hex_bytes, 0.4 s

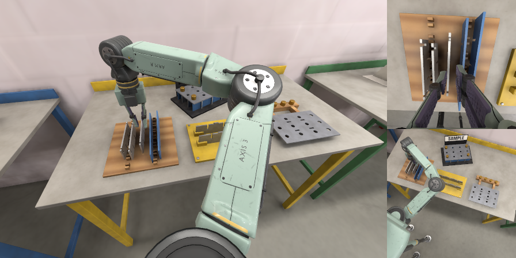R -201 377 441, 0 100 0, 97 0 24, 18. Base. Camera 1321, 0 68 73, 100 0 0

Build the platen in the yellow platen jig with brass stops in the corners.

8177B68018117F5864D99800800800
